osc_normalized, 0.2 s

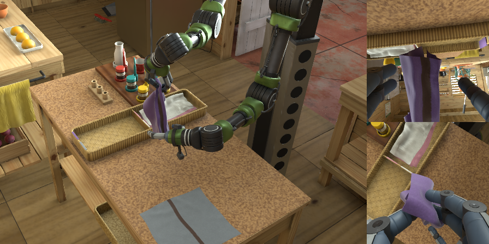R 557 189 306, -19 -25 -95, -78 62 -1, 0, tips 0 -6 141, 12 5 144, -12 6 144. L 572 267 162, 18 -88 -44, 98 12 16, 85, tips 0 51 146, 12 -51 147, -12 -50 147. Base. Camera 986 1447 1183, -31 -73 -61, -93 36 3

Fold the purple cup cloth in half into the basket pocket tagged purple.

[0.000, 0.000, 0.000, 0.000, 0.000, 0.000, 1.00, 0.000, 0.000, 0.000, 0.000, 0.000, 0.000, 0.000, 0.000, 0.000, -0.006, -0.060, -0.007, 0.000, 0.000, 0.000, -0.27, 0.000, -0.027, 0.000, 0.000, 0.024, 0.005, 0.000, 0.021, -0.001, 0.000, 0.000, 0.000]
